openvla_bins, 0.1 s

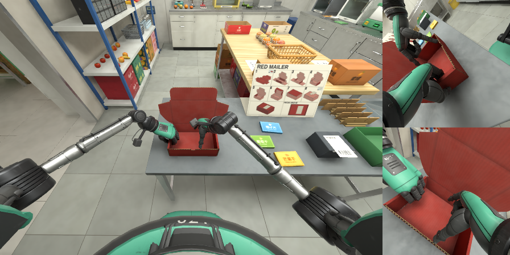R 32 42 621, -26 69 68, -18 -72 67, 71, tips 15 -12 123, 15 105 124, 6 43 74, -10 40 66, -22 39 59. L -108 77 654, 1 54 84, -100 -3 3, 3, tips 15 -41 122, 21 -59 124, 4 -59 124, -12 -59 120, -28 -60 110. Base. Head 0 47. Camera 584, 0 -64 -77

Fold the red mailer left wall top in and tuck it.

125 128 128 127 133 142 190 128 128 128 128 128 128 128 128 128 128 128 128 128 128 128 128 128 128 128 128 128 0 128 128 128 128 128 128 128 128 128 128 128 128 128 128 128 128 128 128 128 128
